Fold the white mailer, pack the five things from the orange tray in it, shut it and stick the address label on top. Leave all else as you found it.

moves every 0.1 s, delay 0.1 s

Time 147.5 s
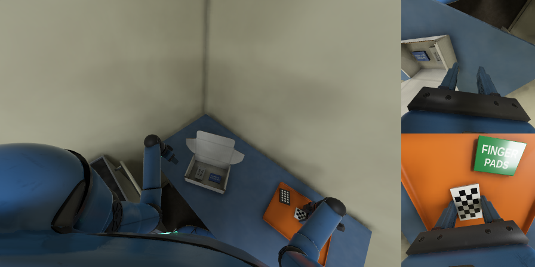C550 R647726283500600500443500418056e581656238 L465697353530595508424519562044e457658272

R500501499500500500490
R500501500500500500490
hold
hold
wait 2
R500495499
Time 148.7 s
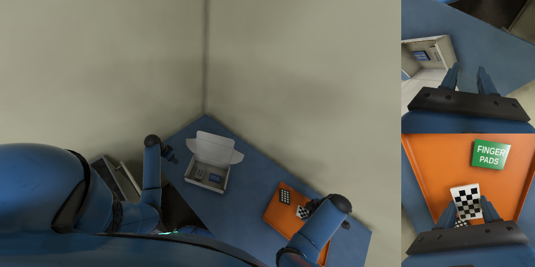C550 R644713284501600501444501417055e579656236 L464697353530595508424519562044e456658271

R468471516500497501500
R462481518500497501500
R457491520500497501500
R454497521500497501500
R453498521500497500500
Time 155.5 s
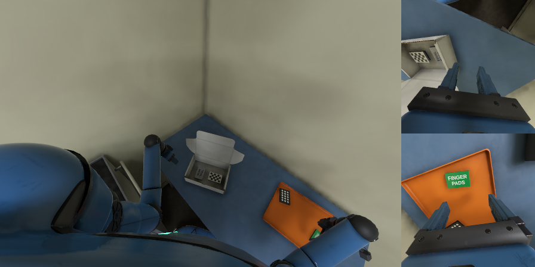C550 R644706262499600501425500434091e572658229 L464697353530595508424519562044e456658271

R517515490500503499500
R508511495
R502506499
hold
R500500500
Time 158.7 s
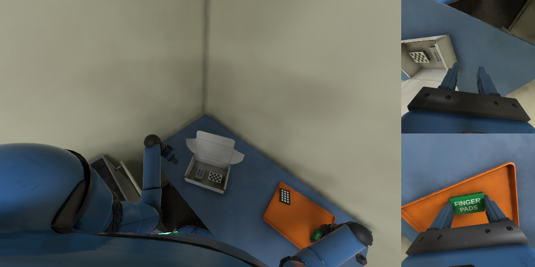C550 R654723259500600500421500439069e579657230 L464697353530595508424519562044e456658271

R483461511500496500500
R474463515500495501500
R467472519500495501500
R461483523500494501500
R458491526500494500500
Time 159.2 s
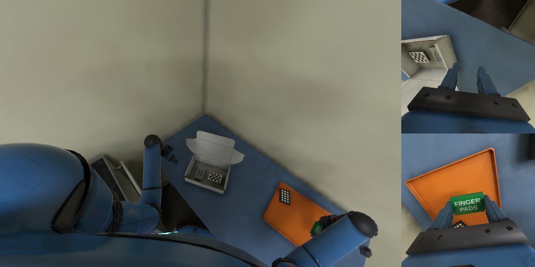C550 R643704266500600500425500433069e572658229 L464697353530595508424519562044e456658271

R456497527500494500500
R454499528500494501500
R454499528501494501500
R455499528501494501500
R454500528500494501500
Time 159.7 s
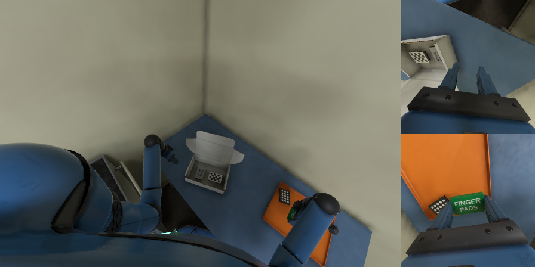C550 R618701281501600500434500425069e563659225 L464697353530595508424519562044e456658271

R454500528500494501500
R454500528501494501500
R454500528501494501500
R454499528500494501500
R454499528500494501500
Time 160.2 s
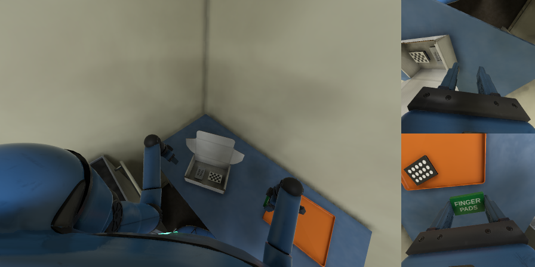C550 R593701296501600500443500418069e561659224 L464697353530595508424519562044e456658271

R454499528501494501500
R454499529501494500500
R455499529500494500500
R454500529500494501500
R454500529500494501500
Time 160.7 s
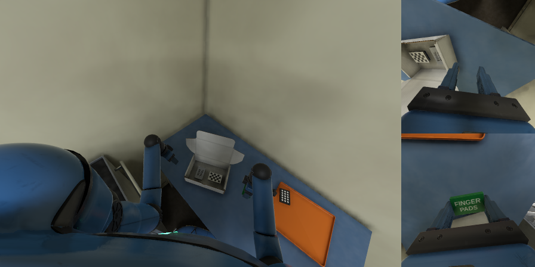C550 R568701312501600500452500412069e562658234 L464697353530595508424519562044e456658271

R454500530500494501500
R455500530501494501500
R455500529501494501500
R454500529500494501500
R454502526500495500500
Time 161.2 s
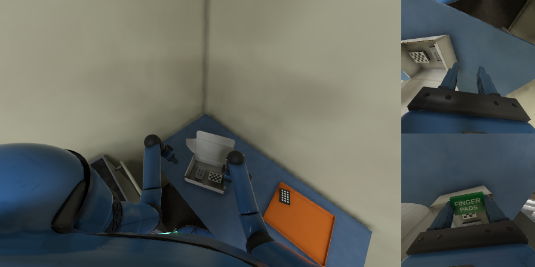C550 R543701328500600500463500407069e556655250 L464697353530595508424519562044e456658271

R455505523501497500500
R455509521501498501500
R455511519
R458513516
R462516514
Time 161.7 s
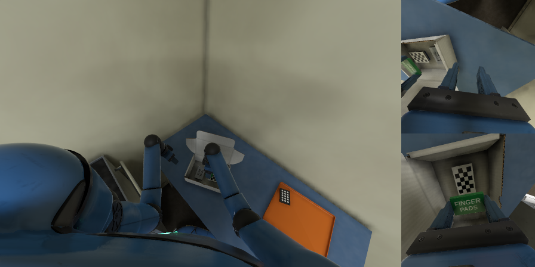C550 R518705341500600500468500405069e545647266 L464697353530595508424519562044e456658271

R474523510
R486529506
R494528502
R499522501
R501514500
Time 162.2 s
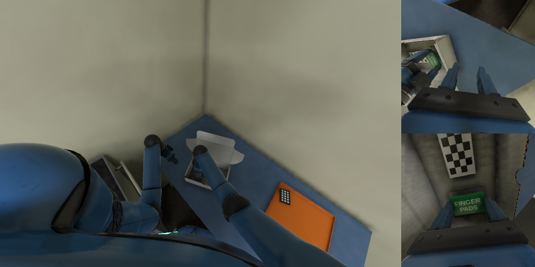C550 R506718345500600500468500405069e538639275 L465697353530595508424519562044e457658271

R500506500
hold
R500500500
hold
hold
R500500500500500500514
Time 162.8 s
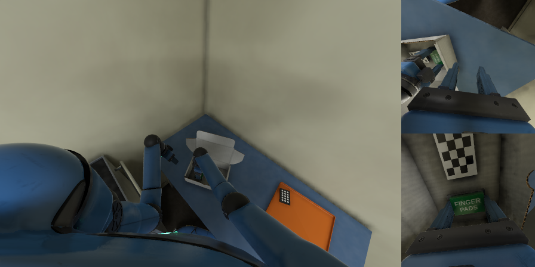C550 R506722346500600500468500405069e537638276 L464697353530595508424519562044e456658271

hold
hold
hold
hold
hold
R500498499
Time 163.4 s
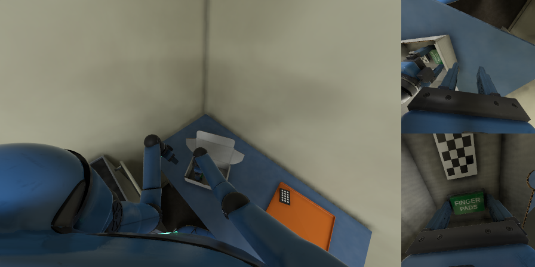C550 R506722346500600500468500405083e537638276 L464697353530595508424519562044e456658271

R500493499
R500485500
R501472500
R504462499500501500503
R512465495500504500500
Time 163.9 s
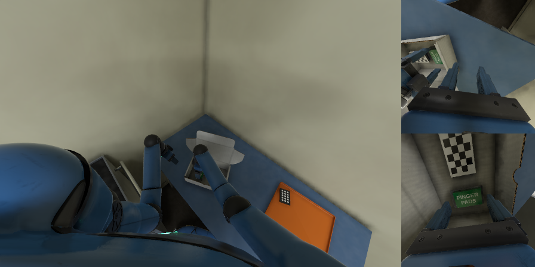C550 R506713345500600500468500405083e538640274 L464697353530595508424519562044e456658271

R522473491499508500492
R534484487499512500500
R543493484500516499484
R548498482500517499500
R549498481499517500495
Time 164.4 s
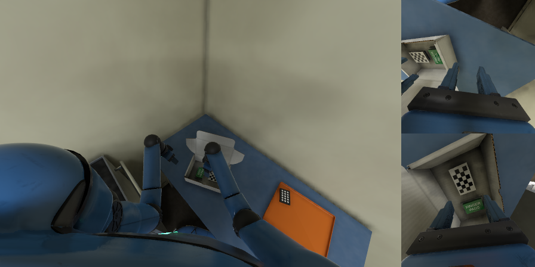C550 R523702339500600501448501414070e547648264 L464697353530595508424519562044e456658271

R548498481499518500500
R548499482500518500500
R548499483500517499500
R549500483499517499500
R549501483499517500500
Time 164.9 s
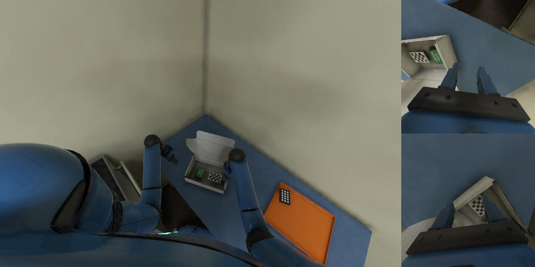C550 R550701329500600500423500436065e557655251 L464697353530595508424519562044e456658271

R548502483500517500503
R548502484500517499500
R548501485500517499500
R549500485500517499500
R549500486499517499495
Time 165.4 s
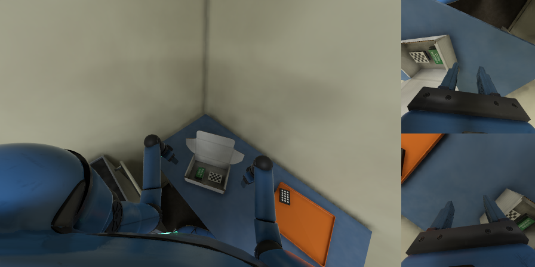C550 R577702320499600500406500465068e564657242 L464697353530595508424519562044e456658271

R549501486499517499500
R550501486500517500500
R550501486500517500505
R549502486500517499500
R547505486500517499500
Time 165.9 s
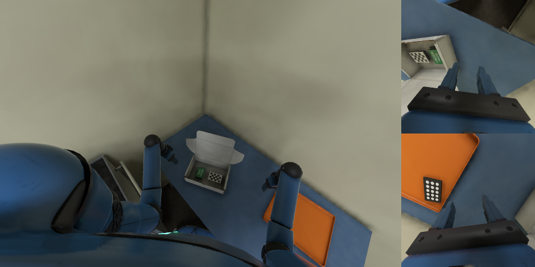C550 R605703312499600500400499498063e569657241 L464697353530595508424519562044e456658271

R543509486500517499500
R538514488499517499500
R534518490500516499500
R525518493500512499500
R516515496500508499500
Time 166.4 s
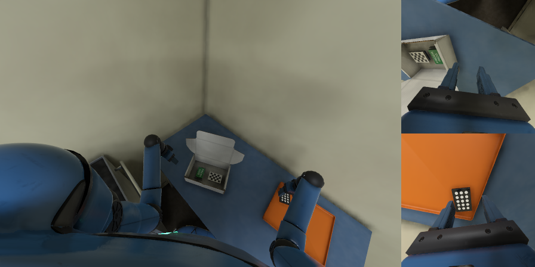C550 R627710304500600500404500529063e576656242 L464697353530595508424519562044e456658271

R508509499
R502505500500501500500
hold
R499500500
hold
hold
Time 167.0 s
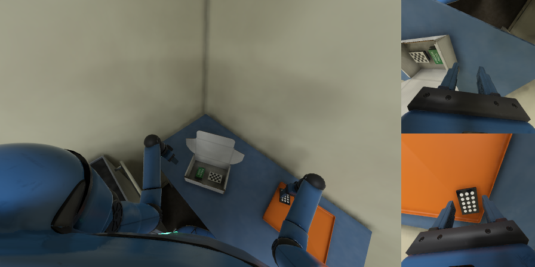C550 R630714304500600500406500534063e578655243 L464697353530595508424519562044e456658271

R503506504500501500504
R505513508
R504520506500501500500
R502525503
R500521500
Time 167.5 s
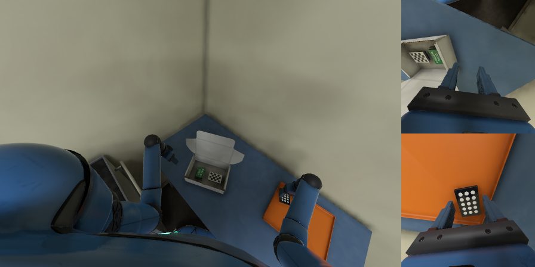C550 R631721306500600500407500536067e580654246 L464697353530595508424519562044e456658271

R500512500501500499497
R500504500
R499501500500500500500
R500501500500500500460
R500501500500500500460
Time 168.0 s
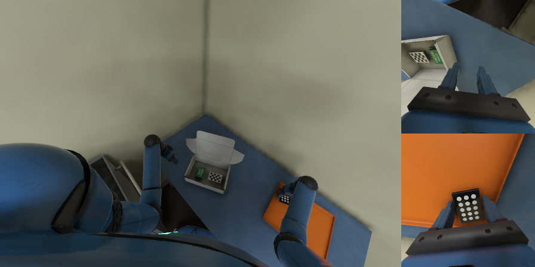C550 R631726307500600500407500536058e580654246 L465697353530595508424519562044e457658272

R500501500500500500490
R500501500500500500490
R500501500500500500490
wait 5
R500495500
R499488500
R496477502
R491467503
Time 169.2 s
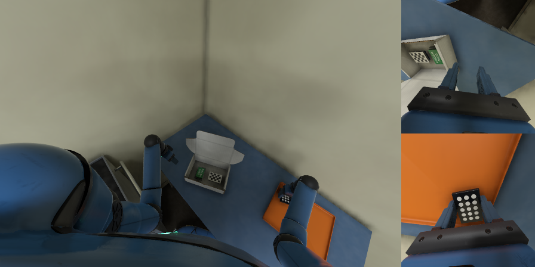C550 R631723306500600500407500536055e579654246 L464697353530595508424519562044e456658271

R482462504
R473463506
R466470508500499501500
R461480510
R456489512
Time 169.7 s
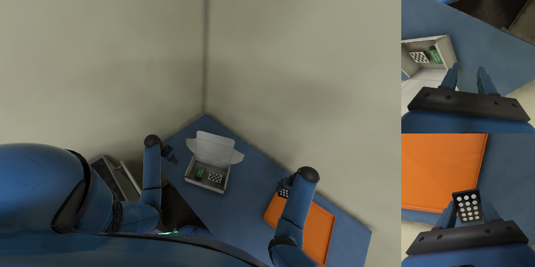C550 R619705309500600500406500535055e574656244 L464697353530595508424519562044e456658272

R452496512
R451498512500499500500
R451498512
R451498512
R451498512
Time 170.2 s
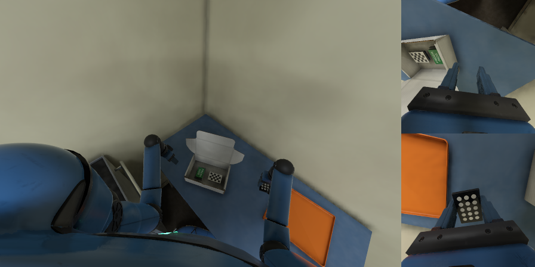C550 R593701316501600500406501534055e567657242 L464697353530595508424519562044e456658271

R451499513500499501500
R451499514
R451499514
R451499514
R451499515
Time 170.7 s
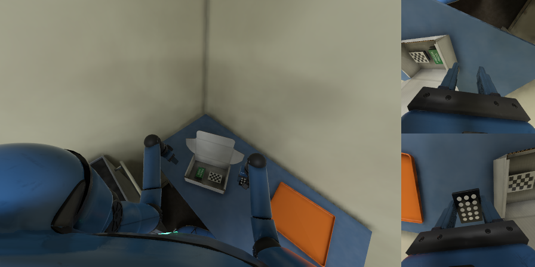C550 R566701323501600500406501533055e562656245 L464697353530595508424519562044e456658271

R452500515500499501500
R453501515
R454504515
R460512513
R467521511
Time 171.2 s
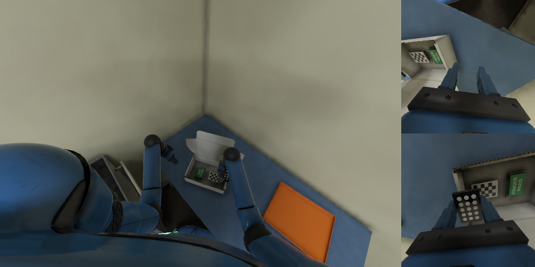C550 R539702331500600499405501533055e555653254 L464697353530595508424519562044e456658271

R479529507
R489532503
R496528502
R500520501
R501512500
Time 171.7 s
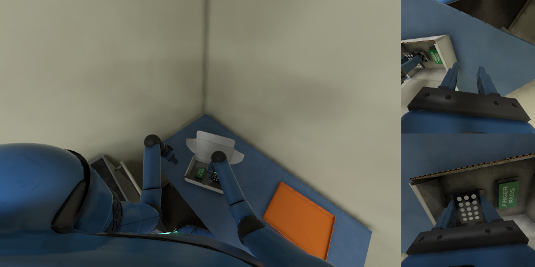C550 R529717335500600499405500533055e551651259 L464697353530595508424519562044e456658271

R501506499
hold
hold
hold
hold
R500501500
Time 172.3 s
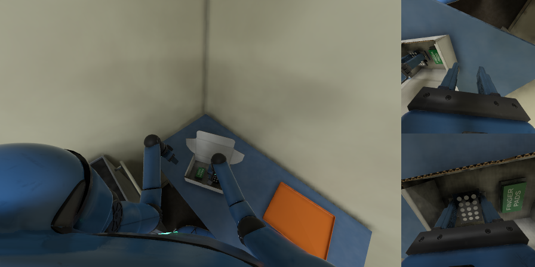C550 R529720335500600500405500533055e551651259 L464697353530595508424519562044e456658271

R499502500500499500515
hold
hold
R500500500
hold
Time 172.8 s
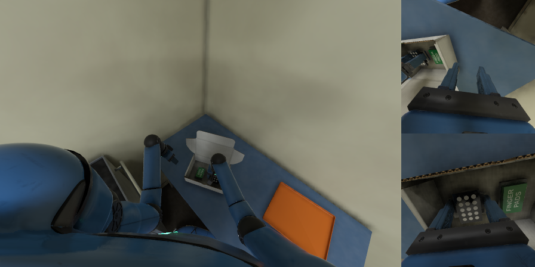C550 R529721335500600500405500532070e551651259 L464697353530595508424519562044e456658271

hold
R500497500 L500497500
R500491500e500491500 L500491500e500491500
R500483500e500482500 L500483500e500482500
R500479500e500479500 L500480499e500479500
R500481499e500480500 L500481499e500480499
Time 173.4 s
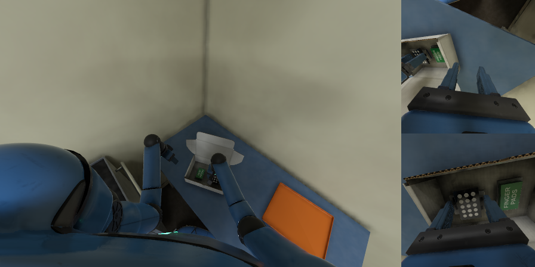C550 R529721335500600500405500532070e551651259 L464697353530595508424519562044e456658271

R500487499e500485500 L500486500e500485500
Re500493500 L500494500e500493500
R500499500
hold
hold
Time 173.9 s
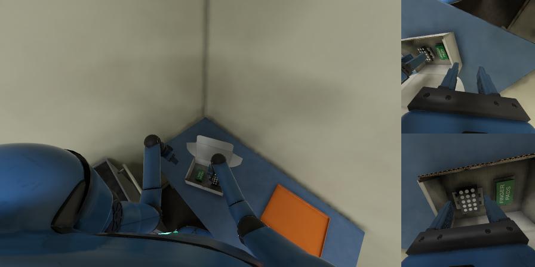C550 R529721335500600500405500532070e551651259 L464697353530595508424519562044e456658271

R500498500 L500499500
R501492500 L501499502501503499500
R502485499501500500503 L502498506501506498500
R506479497502497500500 L503498511502510497500
R512477496502493501497 L505497514503515495500
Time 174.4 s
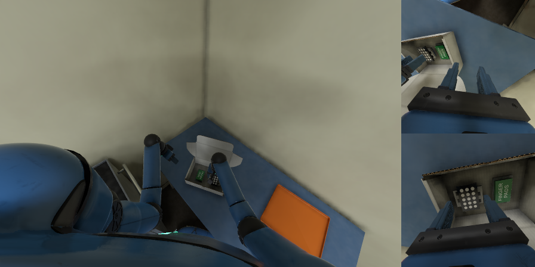C550 R529718335500600501405500532070e551652258 L465697355532595507427519566044e456657273

R518483496504489503500 L506497515504517494500
R521490495506486504495 L506497516504517495500
R523493494507484504500 L506497516504516495500
R524493494507484504490 L506497515504516494500
R524493494506484504500 L505496515504517494500
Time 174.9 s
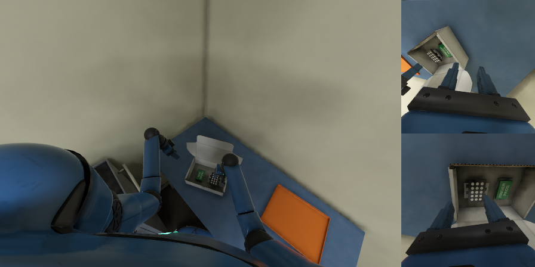C550 R539709332493599509401492509065e557655248 L468696363543590502453520586044e454654284

R523493494506484504500 L505495514503517495500
R523493495507484504500 L505495514503516495500
R523493495507484504495 L505496513504516495500
R523492496507484504500 L505495512504516494500
R523491498507484504496 L505494511504516494500
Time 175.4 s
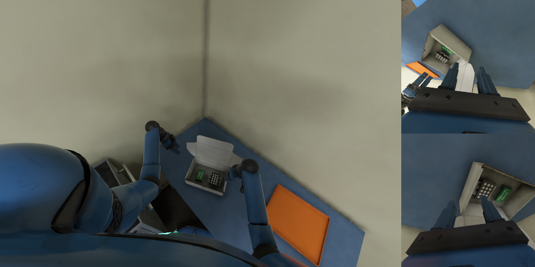C550 R552705329480596518404485477058e561658239 L471694371551586493485517597044e452649297

R522490502506484504500 L504494512504517495500
R521488506506484504495 L505494512503517495500
R521487508507484504500 L505494512503516495500
R520488508507485504496 L504495512504515495500
R519488507506485504500 L503496509503512496500
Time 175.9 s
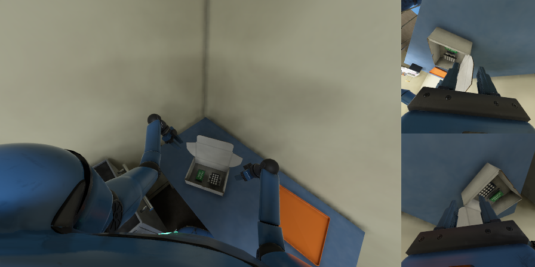C550 R564699331466591522418483446049e565657241 L474691378556580480519511598044e451641310

R518487509506484504500 L502496505502508498500
R514489512507484504500 L501498502
R510491515507484504500 L500499501
R507492517507484504500
R505492519507484504503
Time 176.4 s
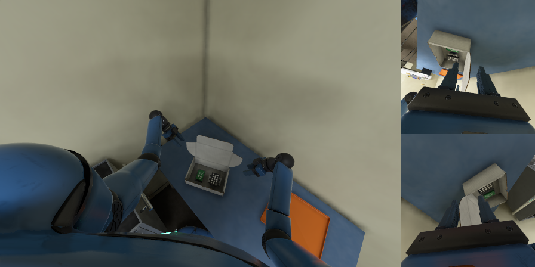C550 R573693337452585521440485422045e572654251 L475689381556579476532507595044e451636316

R504493518506484504500
R504493517506486503500
R503494513505489503496
R502496508503493502500
R501497504502497501500
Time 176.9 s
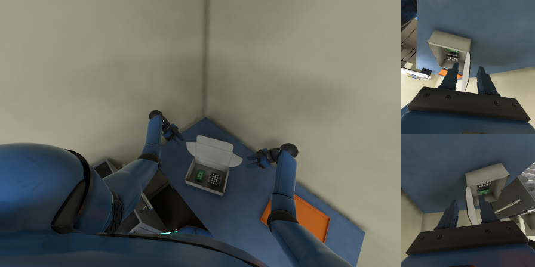C550 R575689347441579515465492407048e578647264 L475689381556579476532507595044e451636316

R500499501501499500506
hold
hold
hold
hold
R491502503 L509502498
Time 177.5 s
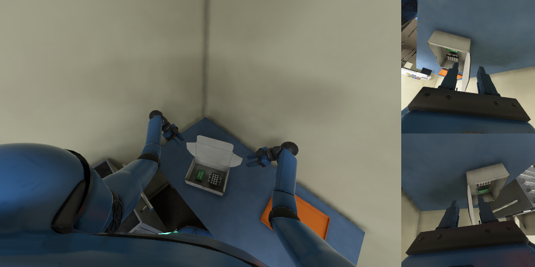C550 R575689348440578515468493406044e579647266 L475689381556579476532507595044e451636316

R483504507499500500500 L519504496499501499500
R480505508 L522505495
R481505508 L520505496
R484506506 L517506495
R488505503 L512505495
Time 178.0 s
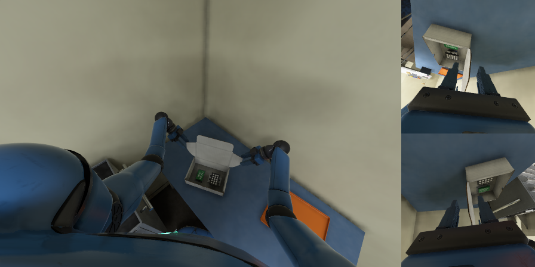C550 R567691351440578514468492406044e576646267 L483692379557578474533507594044e455637315

R494502501 L506503497
hold
R500500500
R500500500500500500460 L500499500500500500460
R500500500500500500460 L500500500500500500460
R500499500500500500460 L500500500500500500460
